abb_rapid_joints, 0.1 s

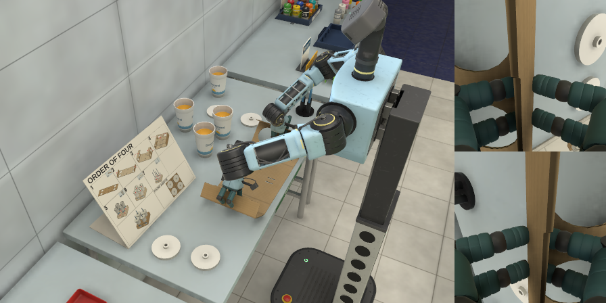R joints 53 37 -95 97 -138 103 159, 382 -264 65, 0 -61 -79, -1 79 -61, 0, tips 19 -7 108, 19 8 109, -19 8 109, -19 -7 108. L joints 70 36 -116 100 -124 90 168, 381 262 64, 0 54 -84, -1 84 54, 0, tips 19 8 108, 19 -8 108, -19 -8 108, -19 8 108. Torso joints 846. Base. Camera -152 1249 1325, 36 -66 -66, -88 -48 0
T_ROB_R: MoveAbsJ [53.0,36.7,-95.5,96.7,-138.4,103.4,159.2], vmax, fine, tool0;
T_ROB_R: g_MoveTo 0.0;
T_ROB_R: Set_thumb [18.6,-6.7,108.4];
T_ROB_R: Set_index [18.6,8.2,109.0];
T_ROB_R: Set_middle [-18.6,8.2,108.5];
T_ROB_R: Set_ring [-18.6,-7.0,108.1];
T_ROB_L: MoveAbsJ [70.4,36.1,-115.8,99.7,-123.8,89.7,167.7], vmax, fine, tool0;
T_ROB_L: g_MoveTo 0.0;
T_ROB_L: Set_thumb [18.6,7.6,108.0];
T_ROB_L: Set_index [18.6,-7.5,108.1];
T_ROB_L: Set_middle [-18.6,-7.6,108.0];
T_ROB_L: Set_ring [-18.6,7.7,108.0];
Set_torso [845.5];
Set_base [0.0,0.0,0.0];

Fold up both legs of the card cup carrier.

T_ROB_R: MoveAbsJ [52.9,36.5,-95.6,96.6,-138.4,103.3,159.2], vmax, fine, tool0;
T_ROB_R: g_MoveTo 8.1;
T_ROB_R: Set_thumb [18.6,-14.3,108.3];
T_ROB_R: Set_index [18.6,15.2,108.9];
T_ROB_R: Set_middle [-18.6,15.1,108.5];
T_ROB_R: Set_ring [-18.6,-14.5,108.0];
T_ROB_L: MoveAbsJ [70.3,36.0,-115.8,99.6,-123.9,89.7,167.8], vmax, fine, tool0;
T_ROB_L: g_MoveTo 8.0;
T_ROB_L: Set_thumb [18.6,14.6,108.0];
T_ROB_L: Set_index [18.6,-14.5,108.1];
T_ROB_L: Set_middle [-18.6,-14.6,108.0];
T_ROB_L: Set_ring [-18.6,14.7,107.9];
